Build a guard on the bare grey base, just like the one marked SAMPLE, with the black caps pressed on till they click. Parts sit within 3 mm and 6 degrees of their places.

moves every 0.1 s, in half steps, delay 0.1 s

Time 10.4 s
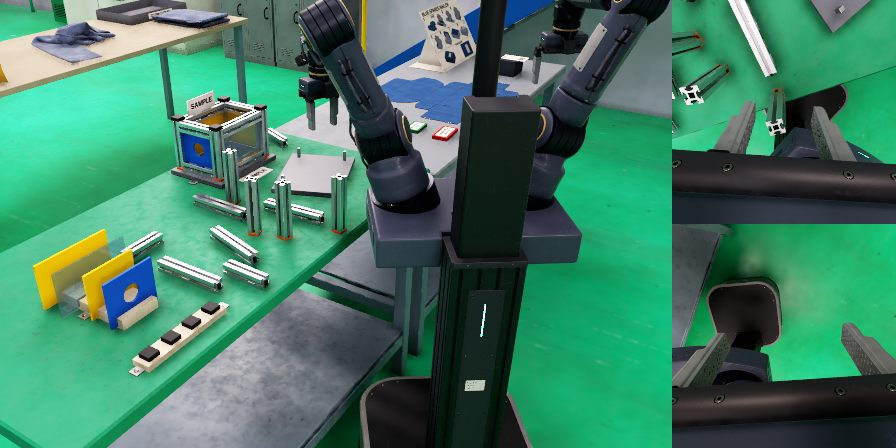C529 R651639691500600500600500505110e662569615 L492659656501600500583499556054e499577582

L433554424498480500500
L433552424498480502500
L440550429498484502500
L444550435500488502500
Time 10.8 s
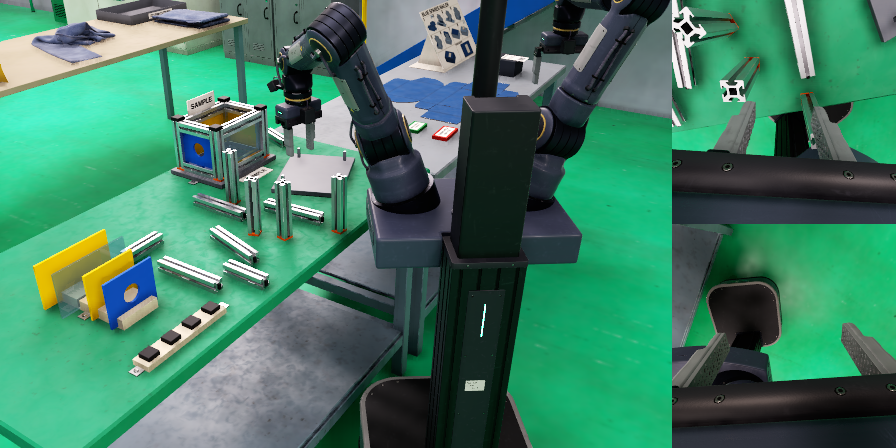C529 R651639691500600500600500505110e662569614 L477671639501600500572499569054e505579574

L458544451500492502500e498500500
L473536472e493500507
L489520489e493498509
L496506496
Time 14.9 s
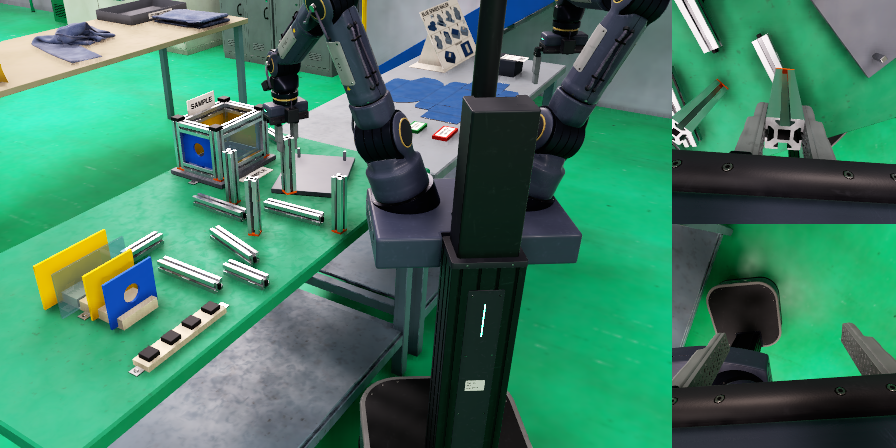C529 R651639691500600500600500505110e662569614 L470676668500600499587500550030e502568617

L504488614502528500500
L504488612502528500500
L504490610500528500500
L506490610500528500500
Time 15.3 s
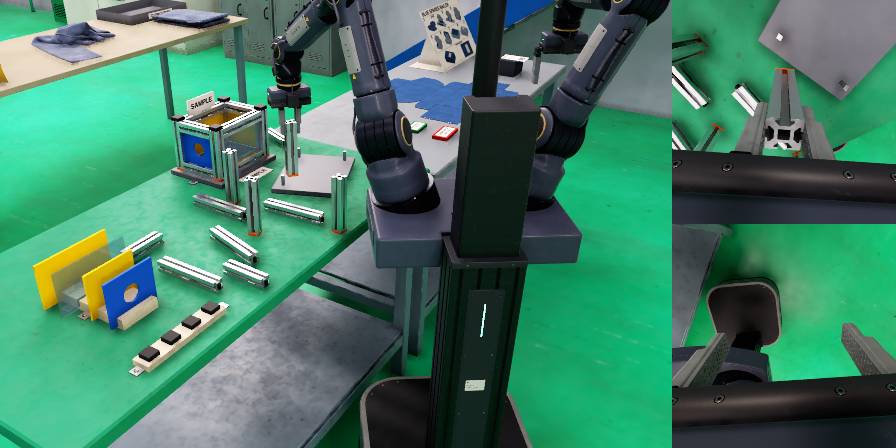C529 R651639691500600500600500505110e662569614 L471674695500600500596500529030e510571647

L506488612502528500500
L504488610502528500500e507540578
L504488610502528500500
L504488612502528500500
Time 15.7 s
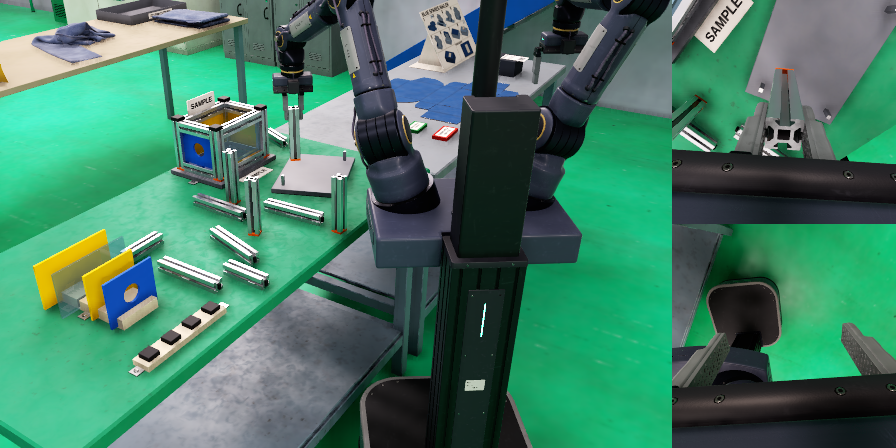C529 R651639691500600500600500505110e662569614 L472672716500600500599500511030e511577659

L504488614502528500500
L504488610500528500500
L503490604502524500500
L503494598502518502500
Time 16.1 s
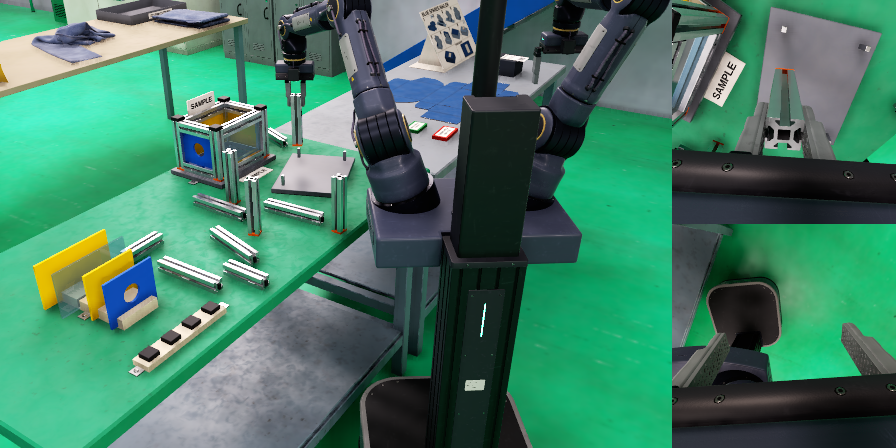C529 R651639691500600500600500505110e662569614 L473670739500600499600499491030e510589675

L502504574
L502512546502504500500
L502508520
L501502506
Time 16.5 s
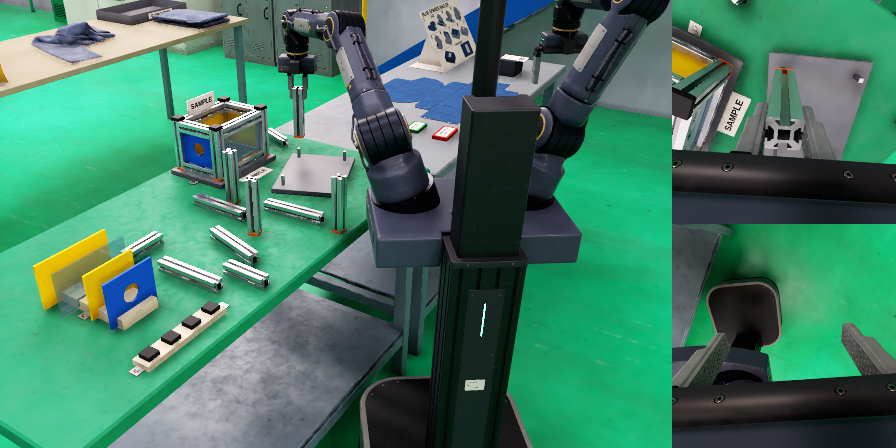C529 R651639691500600500600500505110e662569614 L473671755500600499598500483030e507604685

hold
hold
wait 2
L500496496
L500494496
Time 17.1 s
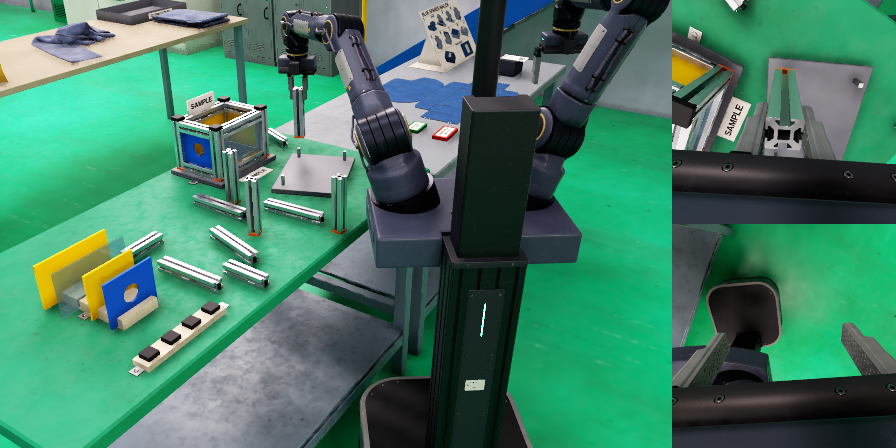C529 R651639691500600500600500505110e662569614 L473672756500600500598500482030e507605686

hold
hold
hold
L499508490
L496520482
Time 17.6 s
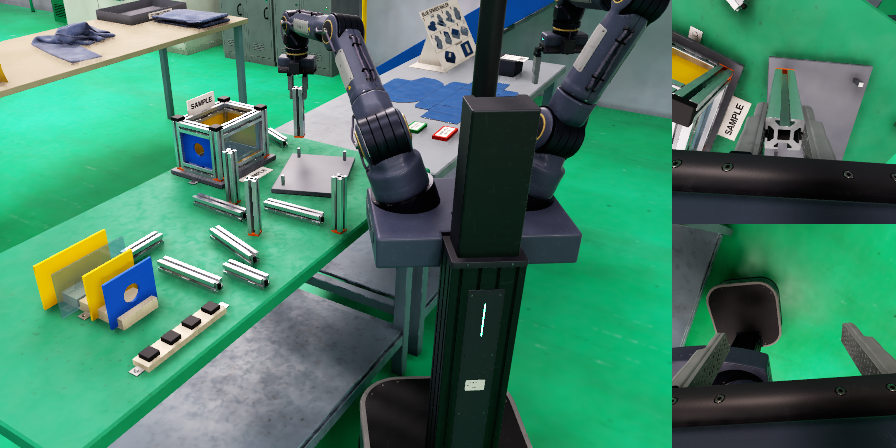C529 R651639691500600500600500505110e662569614 L473671756500600500598500482030e507605686

L496526482
L497524486
L499522492
L500518496
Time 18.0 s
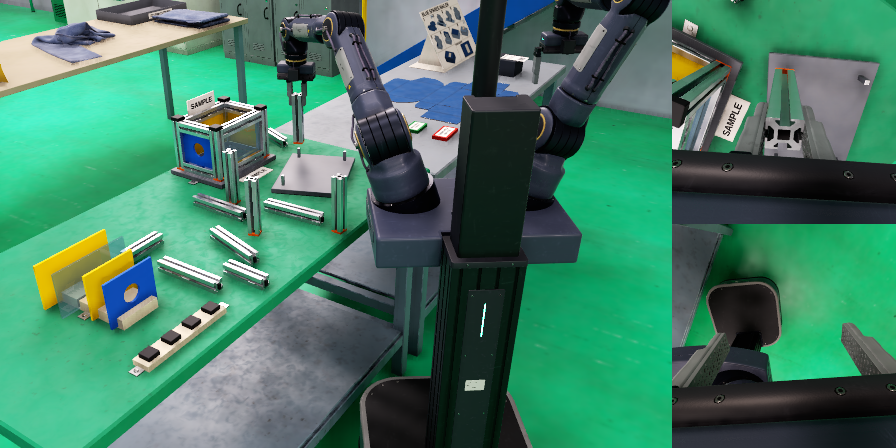C529 R651639691500600500600500505110e662569614 L472677753500600500598500482030e507603685

L502518498
L502518498
L500520498
L500522498
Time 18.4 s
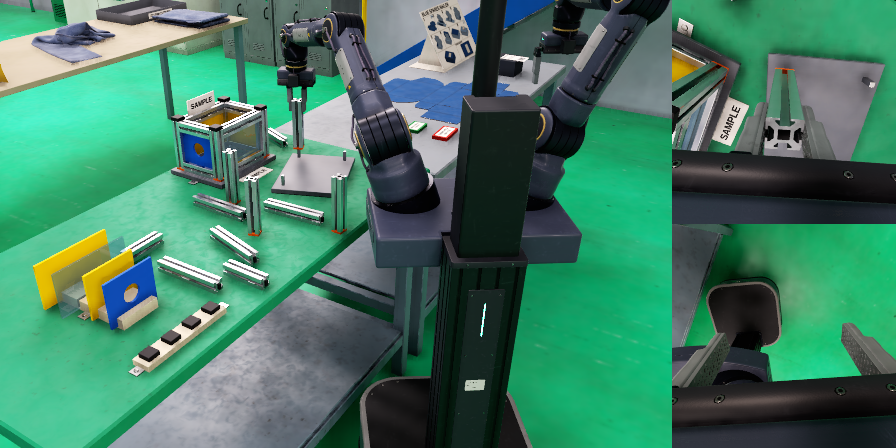C529 R651639691500600500600500505110e662569614 L472681753500600500598500482030e507604685

L500526496
L502528496e507512509
L500522498
L502518498
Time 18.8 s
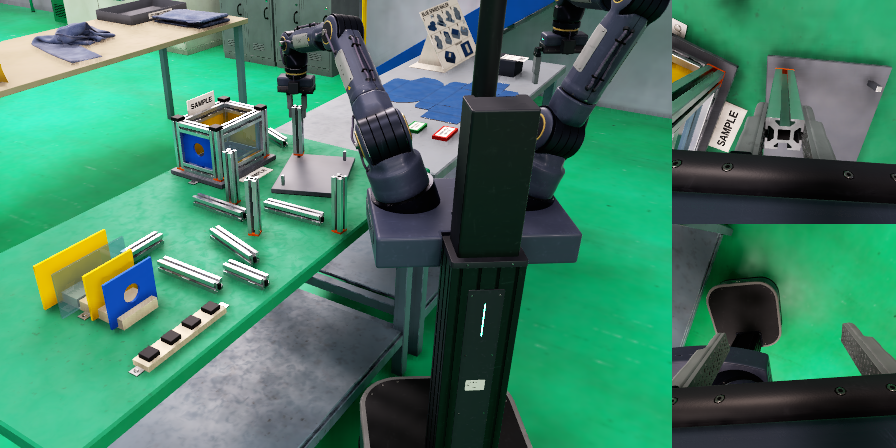C529 R651639691500600500600500505110e662569614 L472686753501600501598500482030e507605686

hold
hold
L500502498
hold
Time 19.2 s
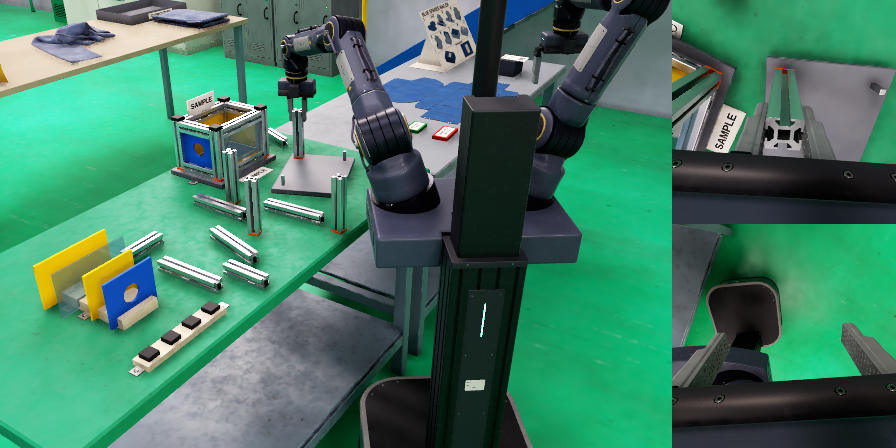C529 R651639691500600500600500505110e662569614 L472689753500600500598500482030e508606687

L500502498500500500515
L500502496500500500514
hold
hold
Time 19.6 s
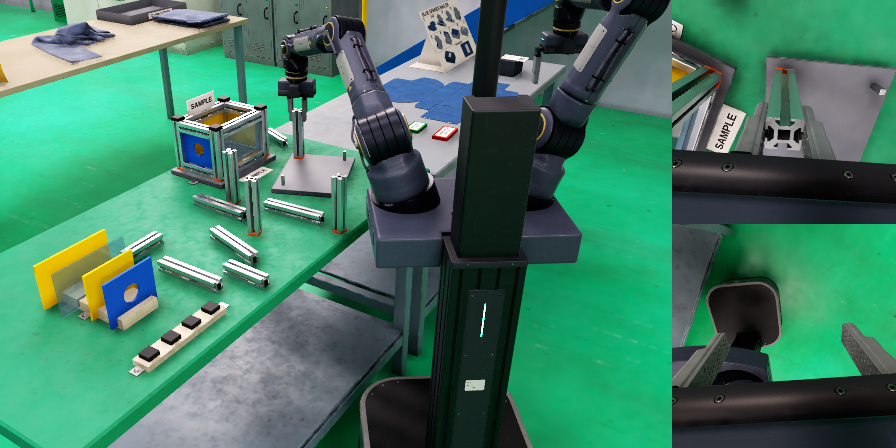C529 R651639691500600500600500505110e662569614 L472689753500600500598500482035e508607687

hold
hold
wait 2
L500478498
L500456498500500500510
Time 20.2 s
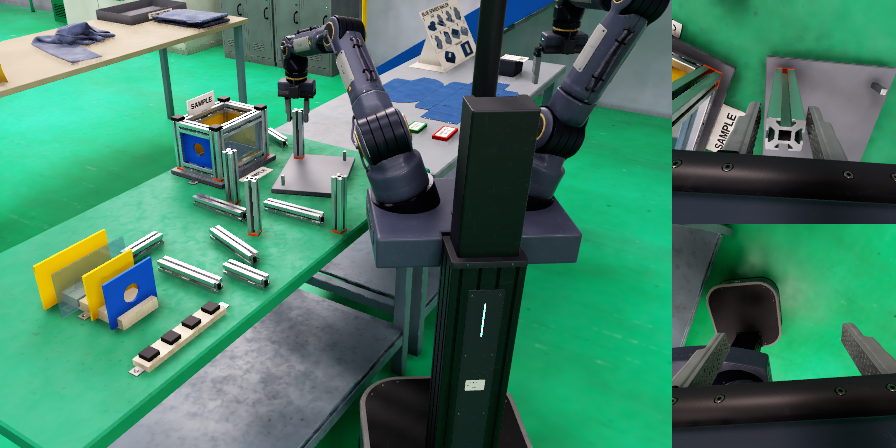C529 R651639691500600500600500505110e662569614 L472689753500600500598500482044e508606687

L497438492
L490436481
L472452452500504500500
L455476422500508500500
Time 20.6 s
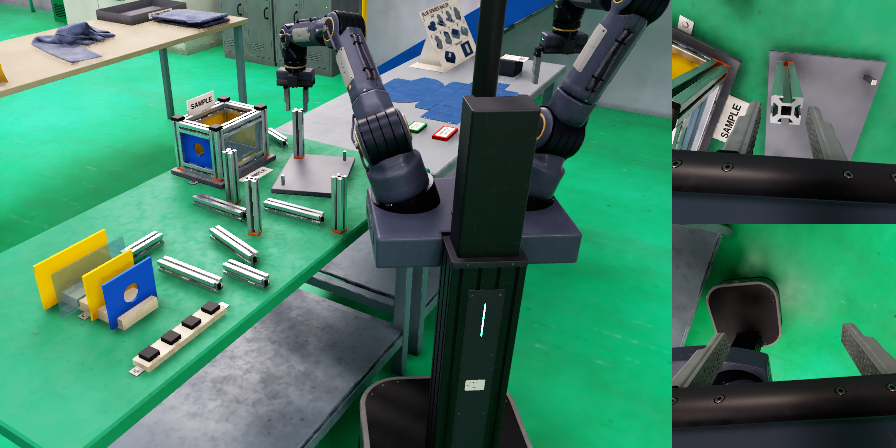C529 R651639691500600500600500505110e662569614 L471679752500600500598500482046e508602684

L443490403500510500500
L443494401500510500500
L441498399500512500500
L443498401500512500500
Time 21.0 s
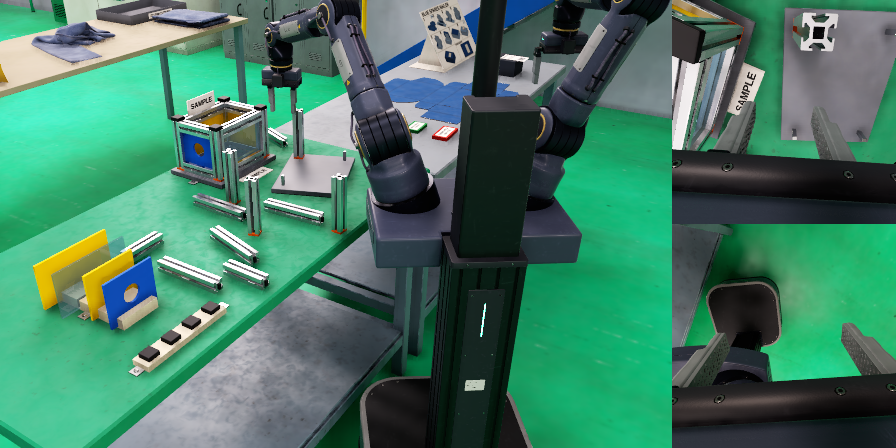C529 R651639691500600500600500505110e662569614 L461675734500600500597500476054e503591673

L441498399498512500500
L441498401498512500500e480476456
L441498399498512500500
L441496401500512500500
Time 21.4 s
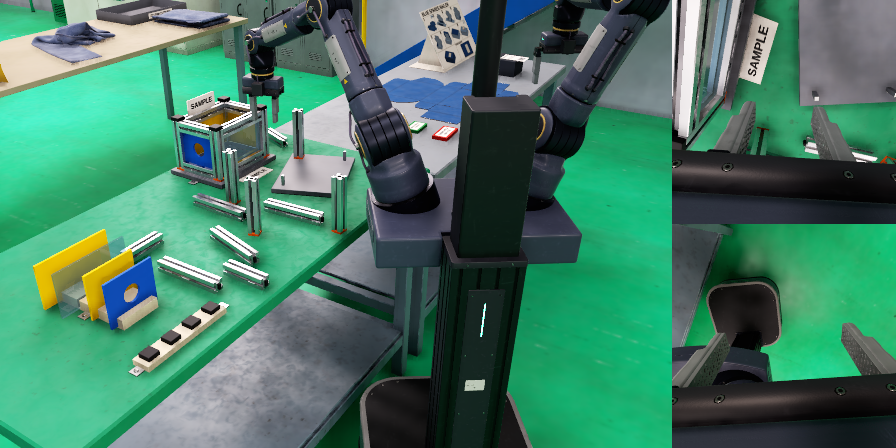C529 R651639691500600500600500505110e662569614 L447675712500600500594500467054e497583660

L443496401500510500500
L443500401500510500500
L446506404500510500500
L450514414500510500500
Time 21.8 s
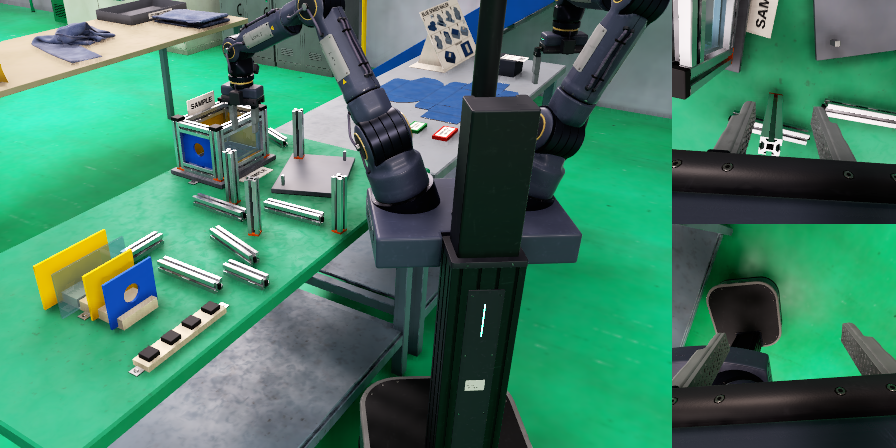C529 R651639691500600500600500505110e662569614 L437675694500600500592500461054e493581653

L465522439
L481526464
L495518486
L499506494
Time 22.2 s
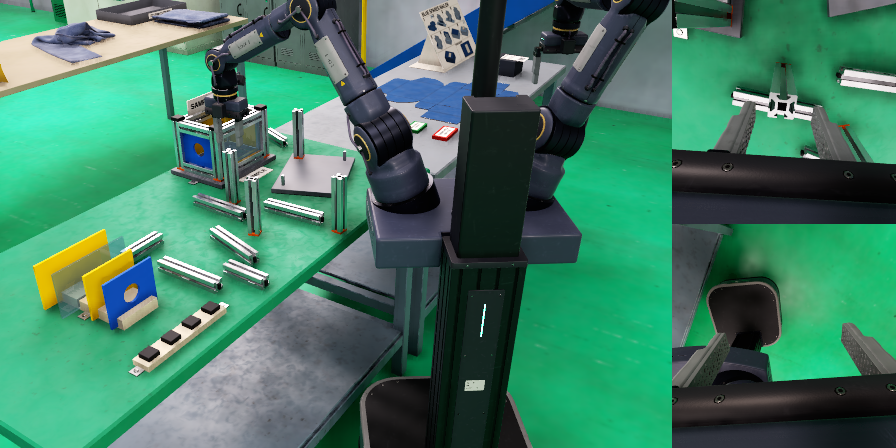C529 R650639691500600500600500505110e662569615 L429679681501600500590499456054e488581649

hold
hold
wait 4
L502514500500504502500
L500532502500508502500
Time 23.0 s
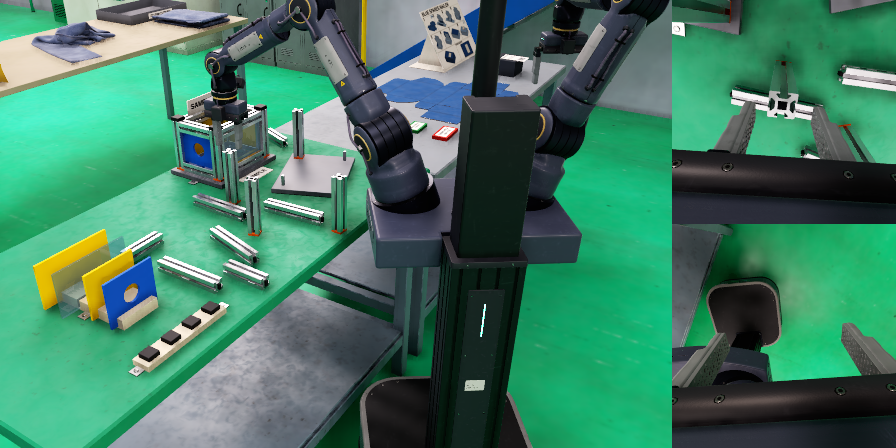C529 R651639691500600500600500505110e662569614 L429680681500600500590500457054e488582649

L500546502
L500546498500504500500
L502538498
L502528498
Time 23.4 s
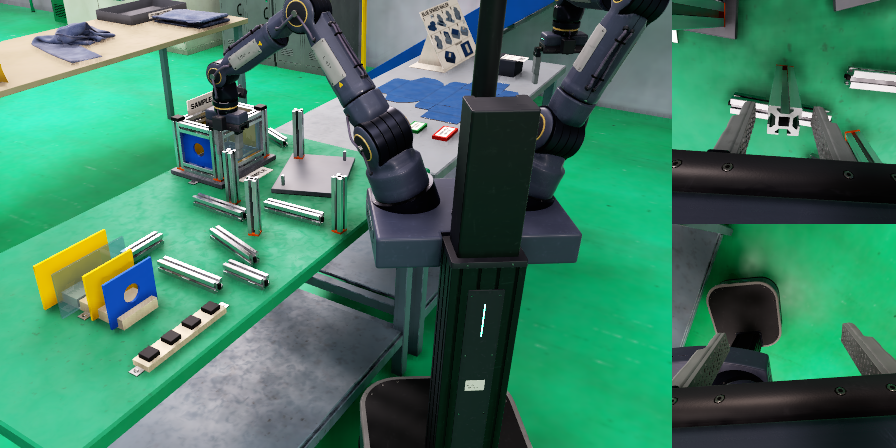C529 R651639691500600500600500505110e662569614 L429689681500600500588500453054e486585652

hold
L500504498
hold
L502498498500500500466
L502498498
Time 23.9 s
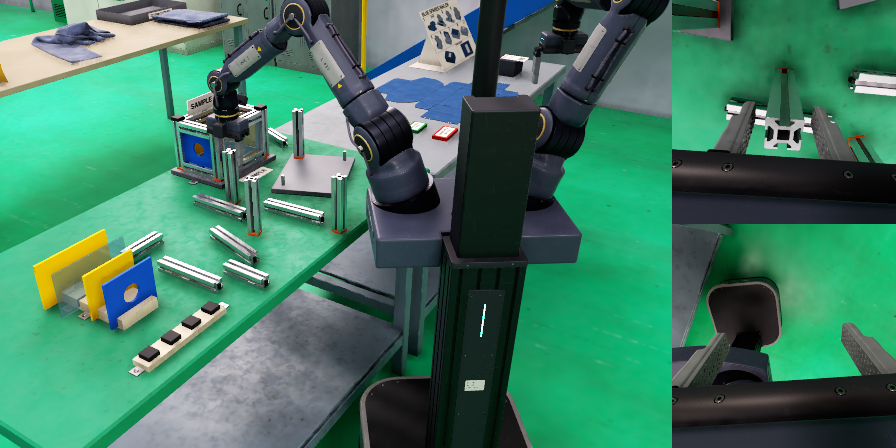C529 R651639691500600500600500505110e662569614 L429693681500600500588500453054e485586653

hold
hold
hold
hold
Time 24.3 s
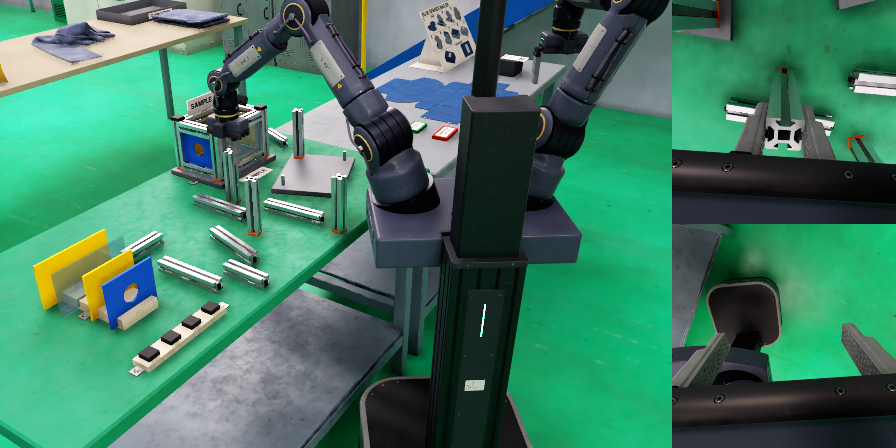C529 R651639691500600500600500505110e662569614 L429693681500600500588500453030e485586653

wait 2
L502486500
L504468502
L517448513e527478492
L541436531500496500500
